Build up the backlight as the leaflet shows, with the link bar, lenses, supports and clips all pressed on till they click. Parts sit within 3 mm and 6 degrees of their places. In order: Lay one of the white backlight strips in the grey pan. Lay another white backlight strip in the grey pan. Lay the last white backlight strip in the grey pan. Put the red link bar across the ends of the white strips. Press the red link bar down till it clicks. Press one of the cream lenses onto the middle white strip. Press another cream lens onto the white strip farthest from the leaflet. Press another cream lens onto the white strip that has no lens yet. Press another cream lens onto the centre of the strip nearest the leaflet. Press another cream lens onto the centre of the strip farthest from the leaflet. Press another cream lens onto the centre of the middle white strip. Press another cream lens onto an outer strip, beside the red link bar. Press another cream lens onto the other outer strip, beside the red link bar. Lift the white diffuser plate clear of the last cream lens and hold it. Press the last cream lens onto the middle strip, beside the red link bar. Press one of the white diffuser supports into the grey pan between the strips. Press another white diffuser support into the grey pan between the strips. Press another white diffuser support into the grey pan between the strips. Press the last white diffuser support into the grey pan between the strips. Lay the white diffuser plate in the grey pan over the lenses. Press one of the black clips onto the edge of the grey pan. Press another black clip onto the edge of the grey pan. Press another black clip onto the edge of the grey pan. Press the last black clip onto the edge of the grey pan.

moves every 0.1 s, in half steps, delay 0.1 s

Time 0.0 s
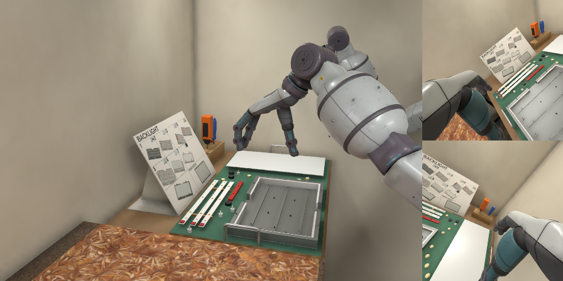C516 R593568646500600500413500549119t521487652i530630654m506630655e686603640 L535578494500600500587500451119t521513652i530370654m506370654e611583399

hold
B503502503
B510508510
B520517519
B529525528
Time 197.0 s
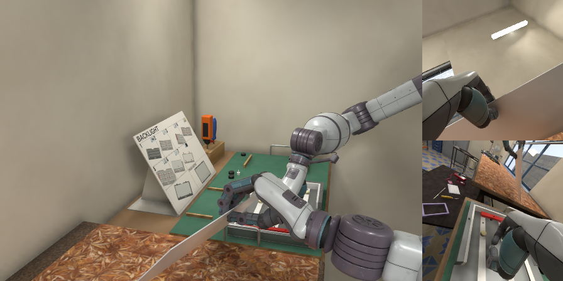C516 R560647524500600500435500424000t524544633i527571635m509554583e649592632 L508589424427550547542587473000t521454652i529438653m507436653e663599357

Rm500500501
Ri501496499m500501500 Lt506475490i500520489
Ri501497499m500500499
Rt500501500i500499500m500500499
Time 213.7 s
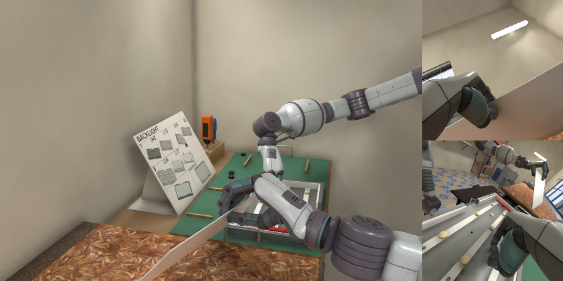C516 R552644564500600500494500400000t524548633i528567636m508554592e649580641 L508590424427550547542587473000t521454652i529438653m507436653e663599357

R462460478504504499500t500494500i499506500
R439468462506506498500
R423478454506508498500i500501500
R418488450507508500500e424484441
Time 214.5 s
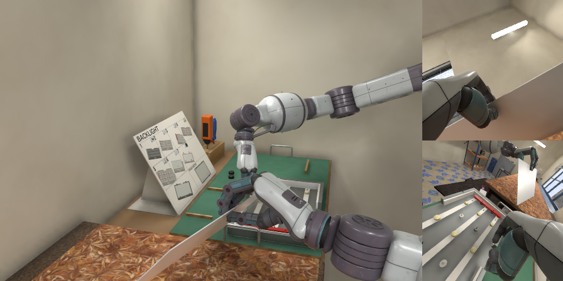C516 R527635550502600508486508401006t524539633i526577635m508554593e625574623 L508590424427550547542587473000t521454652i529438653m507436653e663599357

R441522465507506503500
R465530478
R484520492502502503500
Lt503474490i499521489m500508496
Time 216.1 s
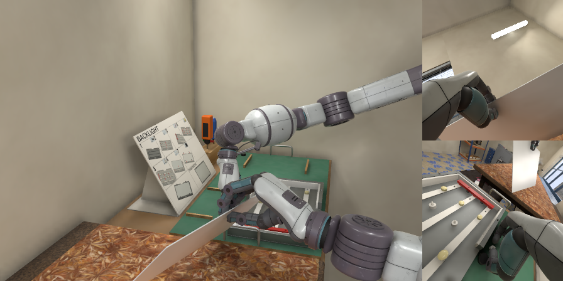C516 R514648542502599512482512402006t524539633i526577635m508554593e615577607 L508590424427550547542587473000t522454652i530438653m507436654e663599357

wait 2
Rt500504500i500496500
Rt500506500i500495500
Rt500505500i501495500
Rt500503500i501495500
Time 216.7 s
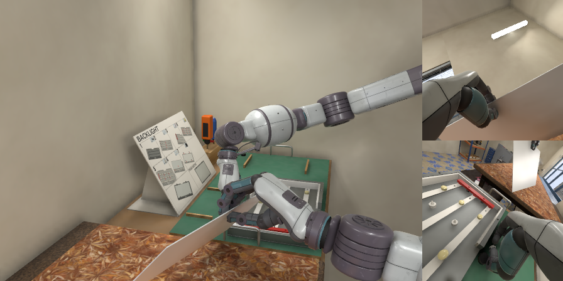C516 R514648542502599512482512402001t524542633i527574636m508554592e615577606 L508590424427550547542587473000t522454652i530438653m507436654e663599357

Rt500498500i500499500
Rt500500499i500498499
Rt501503498i501497498m501500497
Rt501506497i501494497m501500496 Lt505474490
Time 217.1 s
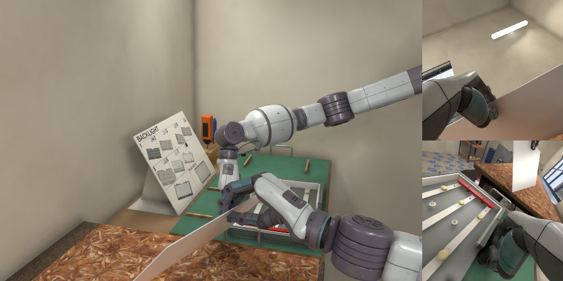C516 R514648542502599512482512402000t524543633i527571636m508554592e615577606 L508590424427550547542587473000t522454652i530438653m507436654e663599357

R500496500m500500496
R500492500m500500496e497490507
R500478500m500500496
R501458502m500500496
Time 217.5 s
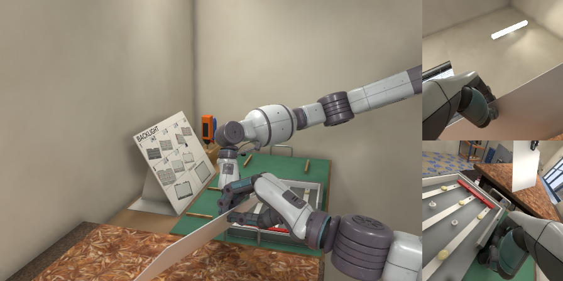C516 R514647542502599512482512402000t524543633i527571636m509554588e615576607 L508590424427550547542587473000t522454652i530438653m507436654e663599357

R518448505500498500500m500500496
R546450514500494500500
R575462523499490498500m500500496
R594476529499488498500e557498575
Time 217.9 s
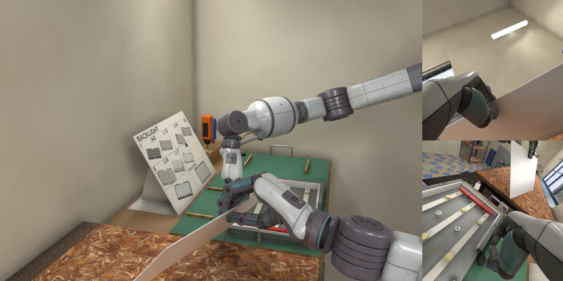C516 R518638543501599513483513402000t524543633i527571636m509554583e617573614 L508590424427550547542587473000t522454652i530438653m507436654e663599357

R602492531499486498500e563502575
R603500532499486498500t500506498m500501498e566504569
R604504532499486496500
R601498532500486497500
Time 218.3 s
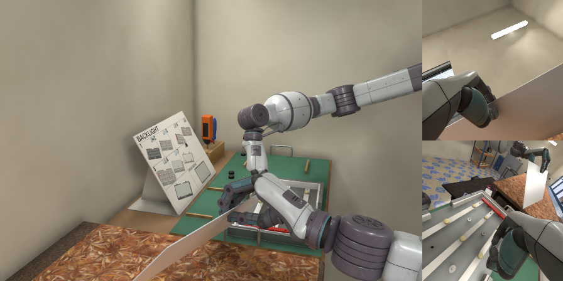C516 R539635549499599512493512401000t524543633i527571636m509554580e630574630 L508590424427550547542587473000t522454652i530438653m508436654e664600357

R602506531499486498500
R602514531498486497500
R587520527499488496500
R562532518500492497500e540504526 Lt506474489m499510494
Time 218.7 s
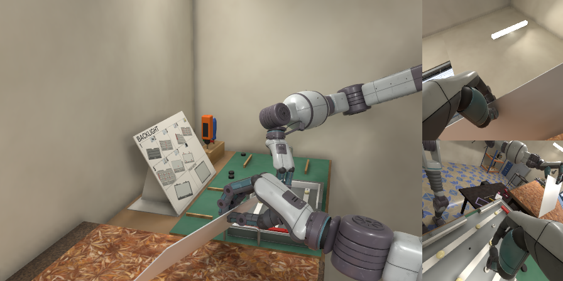C516 R561635556498599512503512401000t524543633i527571636m509555579e646574642 L508590424427550547542587473000t522454652i530438653m508436654e663600357

R533530509499494498500
R512518504t501505498i501495498m500501500
Rt501503498i501497498
R500500500i500497499m500500502
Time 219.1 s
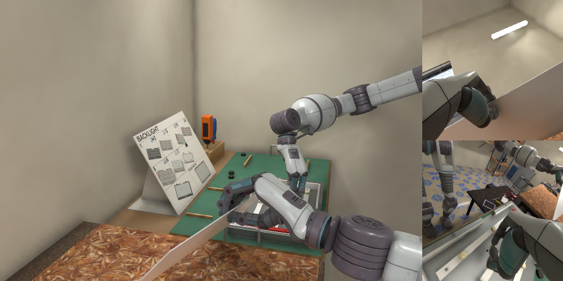C516 R569641559498599512508512401000t524543634i527571636m509555578e652575645 L508590424427550547542587473000t522454652i530438653m506436653e663599357

Rt500503499m500499504 Li498521489m501511494
R501506502
R501518502m500499503
R501526502
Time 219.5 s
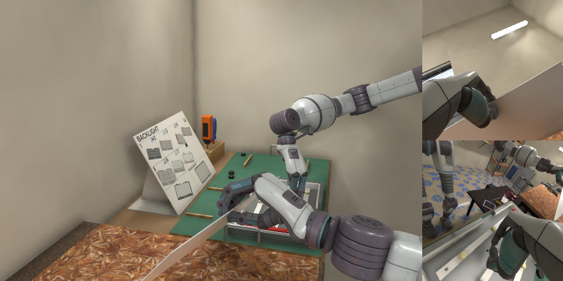C516 R569641559498599512508512401000t524543634i527571636m509555582e652576645 L508589424427550547542587473000t522454652i530438653m505437653e663599357

R500522500
R500512500
R500508500
R501508502
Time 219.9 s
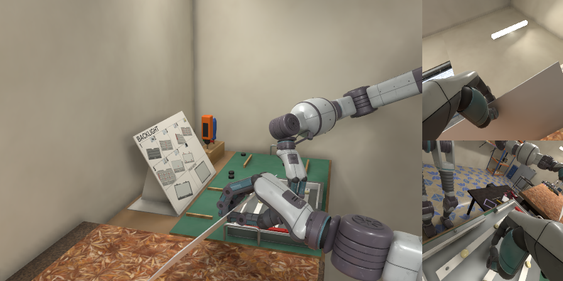C516 R569645559499599512508512401000t524543634i527571636m509554583e652578644 L508590424427550547542587473000t522454652i530438653m505437653e663599357

R500510500
R500510500
R500512500
R498514501t500503498
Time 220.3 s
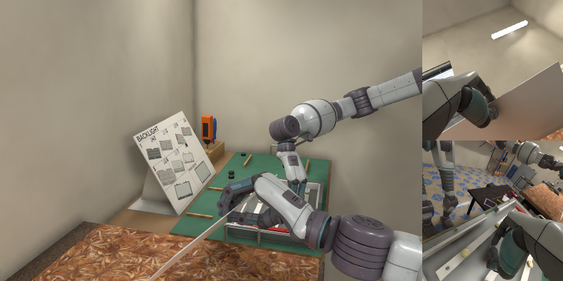C516 R569647559499599512508512401000t524543634i527571636m509554583e653578644 L508589424427550547542587473000t522454652i530438653m505437653e663599357

Rt501504498i501497498m500501499
R500508500i501496498m500501498
R500502500t501505499m500501497
R500498500t500506499
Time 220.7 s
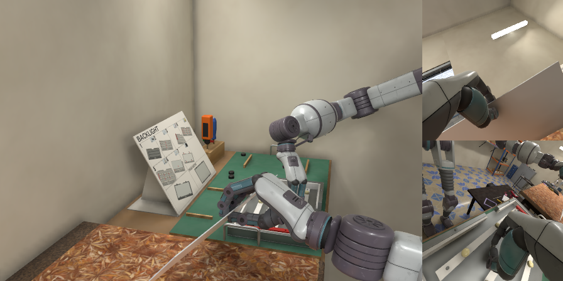C516 R569647559499599512508512401000t524543632i527571635m509555582e653579644 L508590424427550547542587473000t522454652i530438653m505437653e664599357

Ri501495498m500500498
Rt500506498
R500500500m500500499 Lt505474489i499521489m502510494
hold
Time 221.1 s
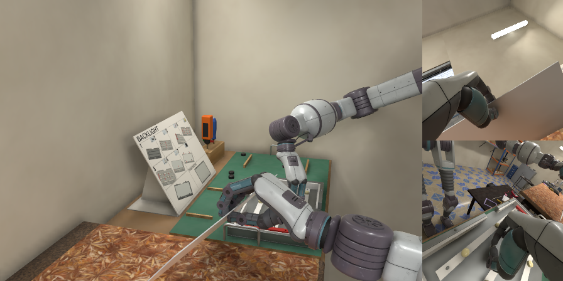C516 R569647559499599512508512401000t524543633i527571636m509555580e653578644 L508590424427550547542587473000t522454652i530438653m505437653e663599357

R500498500
R500492500
R500486500
R500482500 Li500520490m501509495
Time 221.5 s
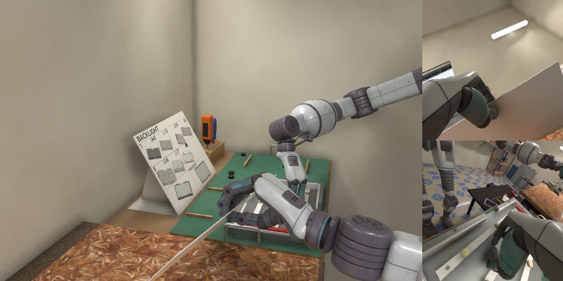C516 R569647559499599512508512401000t524544633i527571636m509555579e653578644 L508590424427550547542587473000t522454652i529438653m506437653e663599357

R502490499
hold
hold
Lm499508495
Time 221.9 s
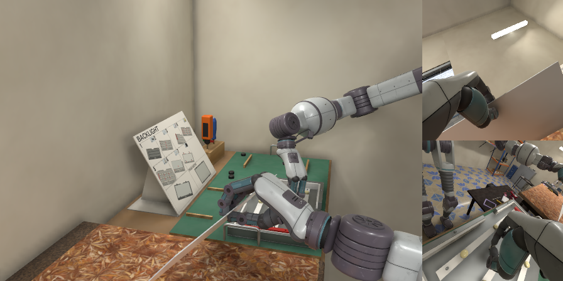C516 R569644559498599512508512401000t524544633i527571636m509555579e652577645 L508589424427550547542587473000t522454652i529438653m508437653e663599357

hold
R500498500
R500496500 Lm501509494
R492498489
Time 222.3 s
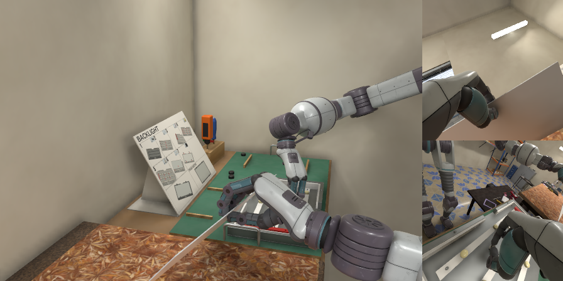C516 R569644559499599512508512401000t524544633i527571636m509555579e652577645 L508590424427550547542587473000t522454652i529438653m506437653e663599357

R478502469
R477508465
R486512480e482502485 Lm500508496
R497514495
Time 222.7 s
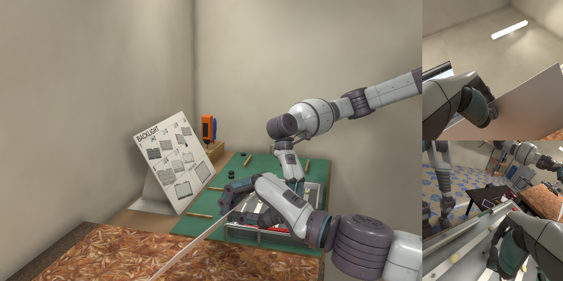C516 R566644554499599512508512401000t524544633i527571636m509555579e648579641 L508590424427550547542587473000t522454652i529438653m507437652e664599357

R501510502
R504510502500500500500
hold
hold
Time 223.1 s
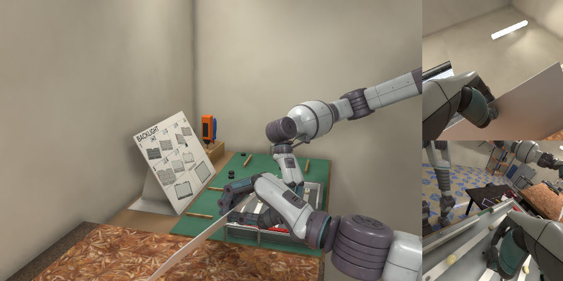C516 R566647554499599512508512401000t524544633i527571636m509555579e648579640 L508590424427550547542587473000t522454652i529438653m507436653e663599357

hold
Rt500503499i500497499
Rt500500501i500499500
Rt500499500i500501500
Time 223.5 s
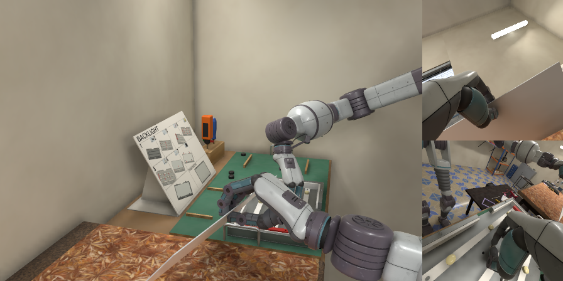C516 R566647553499599512508512401000t524544633i527571636m509555579e648579640 L508590424427550547542587473000t522454652i529438653m507436653e663599357

hold
Rt500498500i500502500
Rt500498500i500502500
Rt500496500i499505500m500500501
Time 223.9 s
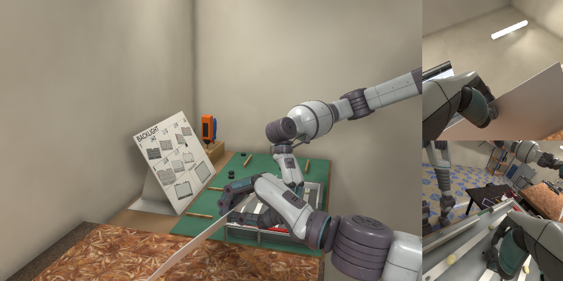C516 R566647553499599512508512401001t524542633i527572636m509555579e648579640 L508590424427550547542587473000t522454652i529438653m507436653e663599357

Rt500497500m500499507
Rm500498509
Rm500499509
Ri500500499m500500507
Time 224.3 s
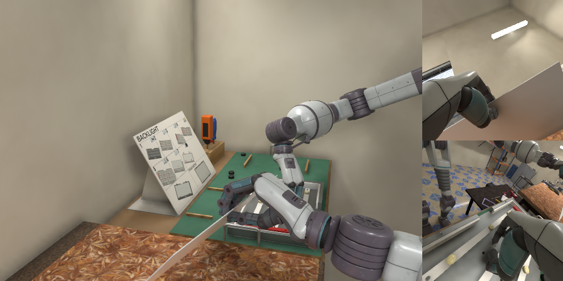C516 R566647554499599512508512401006t524539633i526577636m509554587e648579640 L508590424427550547542587473000t522454652i529438653m507436653e663599357

hold
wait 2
Rt500502500i500499500m500500501
Rt500506500i500495501
Rt500505500
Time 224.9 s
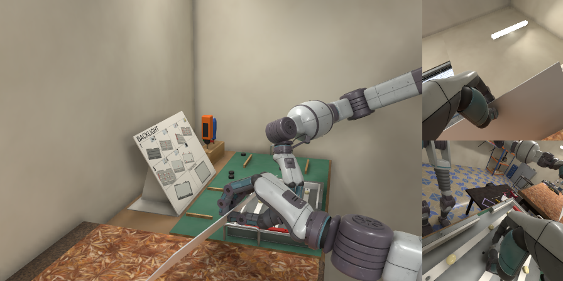C516 R566647554499599512508512401006t524539633i526577635m509554592e648579640 L508590424427550547542587473000t522454652i529438653m507436653e663599357

Rt500504500i500495500
Rt500503500i501494500
Rt500498499i500499499
Rt501501498i501498498m500500499
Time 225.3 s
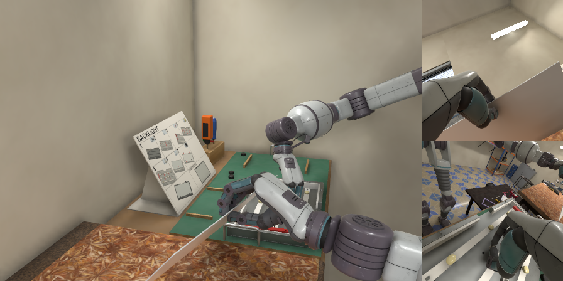C516 R566647554499599512508512401000t524544634i527571636m509554593e648579640 L508589424427550547542587473000t522454652i529438653m507436653e663599357

Rt501503497i501497497m500500496
hold
R500494500t500505498i500495498m500500496
R501488502m500500496
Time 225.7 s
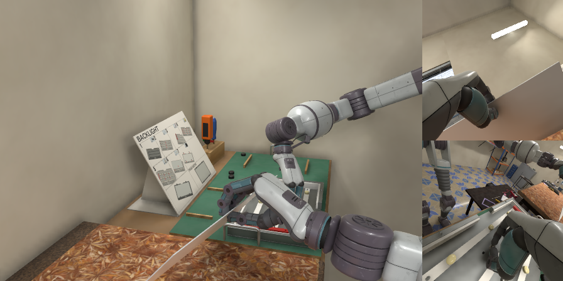C516 R566647554499599512508512401000t524543633i527571635m509554590e648579640 L508590424427550547542587473000t522454652i529438653m507436653e663599357

R507478510i501495498m500500496
R513470518t501506498m500500496
R514474524
R515484524m500500496
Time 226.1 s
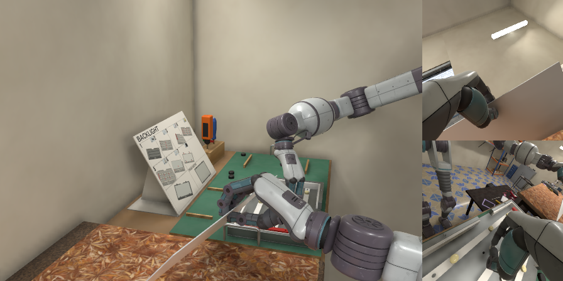C516 R567643555499599512508512401000t524543633i527570635m509554585e649577642 L508590424427550547542587473000t522454652i529438653m507436653e663599357

R510494515
Rm500500497
R500500500m500501498
hold
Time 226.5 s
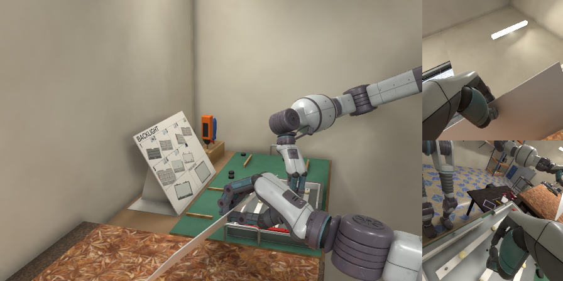C516 R569641559499599512508512401000t524543633i527570635m509554581e652576645 L508589424427550547542587473000t522454652i529438653m507436653e664599357

R500502500
R501512502
R502522503
R502524503
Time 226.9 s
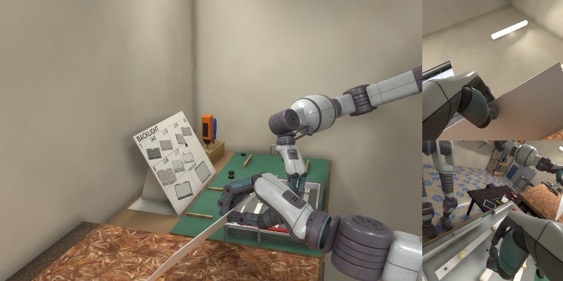C516 R569642559499599512508512401000t524543633i527570635m509555580e652576645 L508589424427550547542587473000t522454652i529438653m507436653e663599357

R501518502
R500510500
R500508500
R500508500
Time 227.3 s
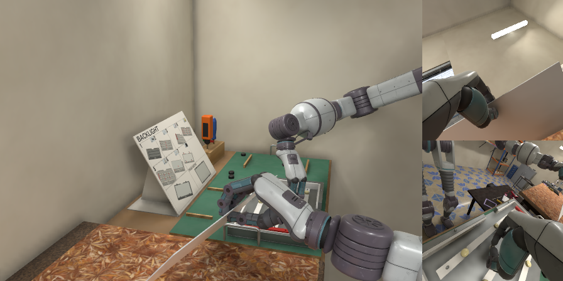C516 R569646559499599512508512401000t524543633i527570635m509555580e652578644 L508590424427550547542587473000t522454652i529438653m507436653e663599357

R500510500
R500512500
R501514502
R501514502
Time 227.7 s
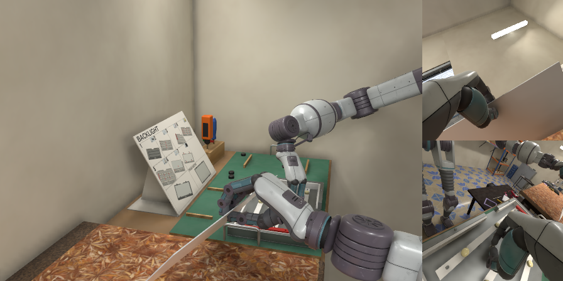C516 R569647559499599512508512401000t524543633i527570635m509555580e653579644 L508589424427550547542587473000t522454652i529438653m507436653e663599357

R501512502
R501506502
R501500502
hold
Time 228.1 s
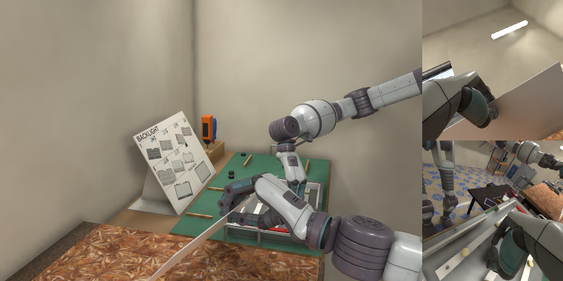C516 R569647559499599512508512401000t524543633i527570635m509555580e653579644 L508590424427550547542587473000t522454652i529438653m507436653e664599357

R501500502
hold
hold
R501496502e498490504
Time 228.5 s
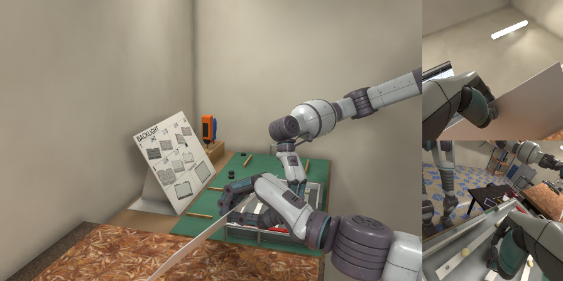C516 R569647559499599512508512401000t524543633i527571635m509555580e653579644 L508590424427550547542587473000t522454652i529438653m507436653e663599357

R501490502
R498484501
R500484500
R502490499
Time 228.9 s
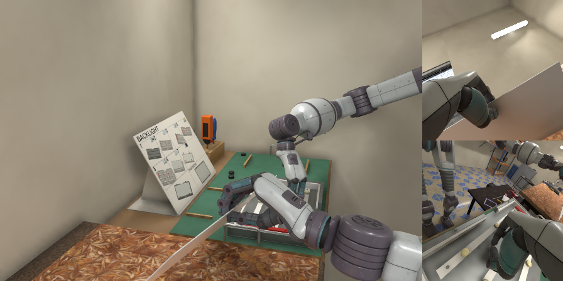C516 R569645559499599512508512401000t524544633i527571636m509555580e652577644 L508589424427550547542587473000t522454652i529438653m507436653e663599357

hold
R500500500
hold
hold
R500498500
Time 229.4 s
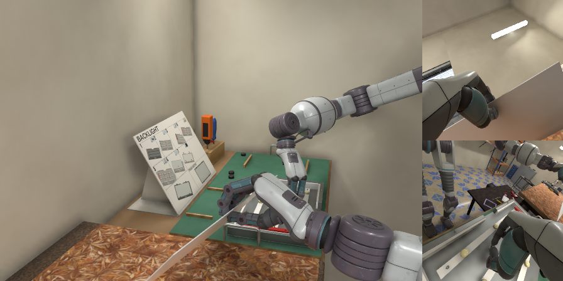C516 R569644559499599512508512401000t524544633i527571636m509555580e652577645 L508590424427550547542587473000t522454652i529438653m507436653e663599357

R498498497
R487500478
R476504463
R481510469
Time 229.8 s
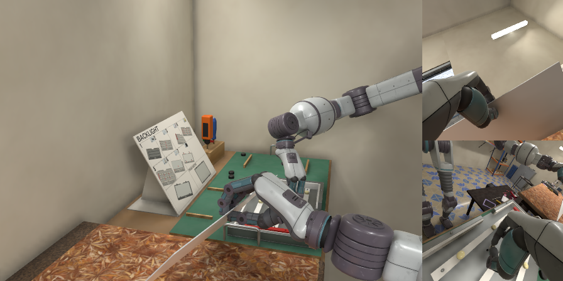C516 R567644556499599512508512401000t524544633i527571636m509555580e651577643 L508589424427550547542587473000t522454652i529438653m507436653e663599357

R492514489
R500514500
R501510502
hold
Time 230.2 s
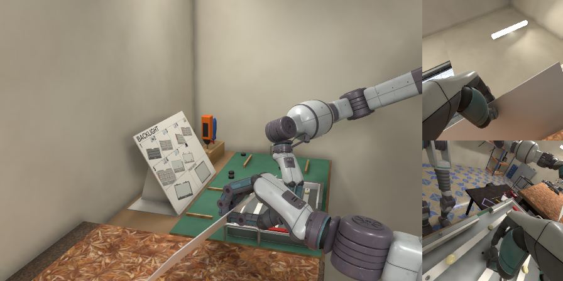C516 R565647554499599512508512401000t524544633i527571636m509555580e648579640 L508590424427550547542587473000t522454652i529438653m507436653e663599357

hold
hold
Rt500503498i500497499
Rt499500500i500499500
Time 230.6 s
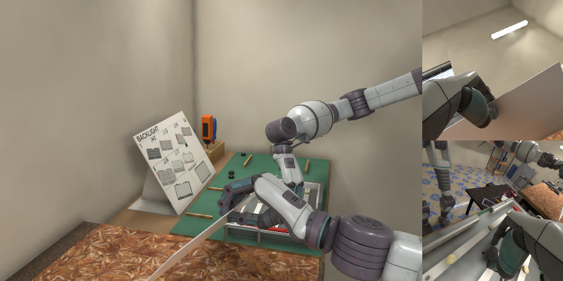C516 R565647553499599512508512401000t524544633i527571636m509555580e648579640 L508590424427550547542587473000t522454652i529438653m507436653e663599357

Rt500499500i500501500
hold
Rt501498500i500502500
Rt500498500i500502500
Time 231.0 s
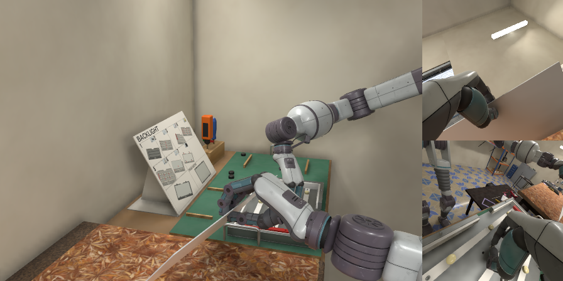C516 R565647554499599512508512401001t524542633i527572636m509555580e648579640 L508590424427550547542587473000t522454652i529438653m507436653e663599357

Rt500496500i499506500m500499503
Ri499505500m500500507
Rt500498500m500500507
Rm500500508
Rm500500506
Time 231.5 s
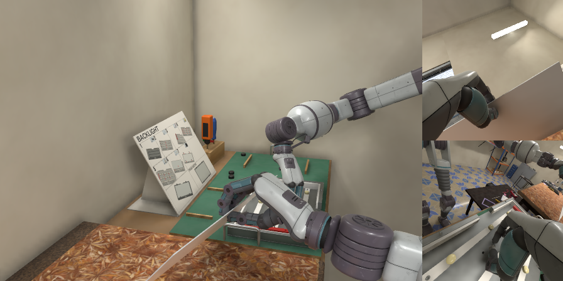C516 R565647554499599512508512401007t524539633i526577636m509555586e648579640 L508590424427550547542587473000t522454652i529438653m507436653e663599357

Rt500501500m500500505
hold
hold
Rt500503500i501496500
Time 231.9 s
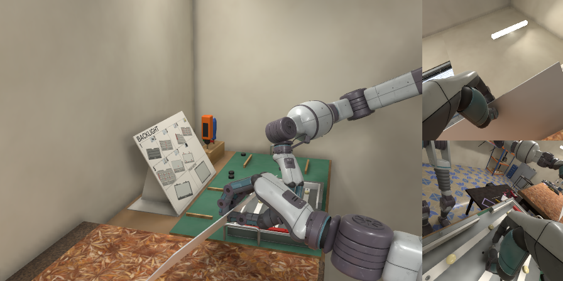C516 R565647554499599512508512401006t524539633i526578636m509554592e648579640 L508590424427550547542587473000t522454652i529438653m507436653e663599357

Rt500505500i501494500
hold
Rt500503500i501494500
Rt500503500i501494500
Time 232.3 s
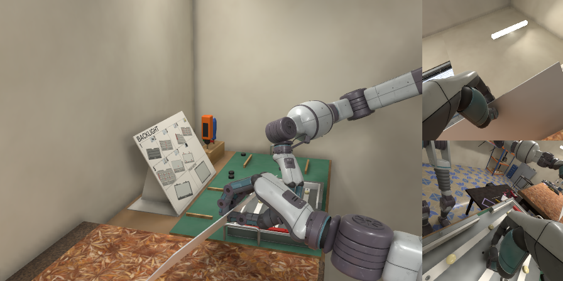C516 R565647554499599512508512401000t524544633i527572636m509555592e648579640 L508590424427550547542587473000t522454652i529438653m507436653e663599357

Rt500499499i500498499
R501502502t500502498i500497497m500500498
R501502502t500505497i500496496m500499496 Lt505475490i500521489m499509495
R500498500t501505497
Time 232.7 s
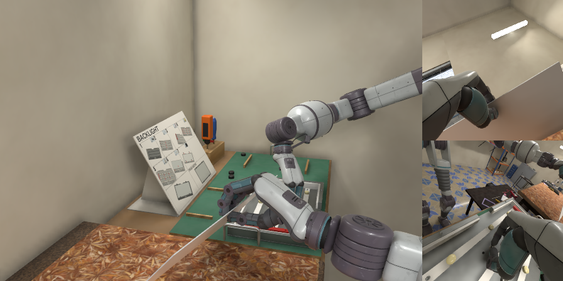C516 R566647554499599512508512401000t524543633i527570635m509555591e648579640 L508590424427550547542587473000t522454652i529438653m507436653e663599357

R500492500t501506498i501495498m500500496
R503482505m500500496
R510472515m500500496
R515470521t500506497m500500496
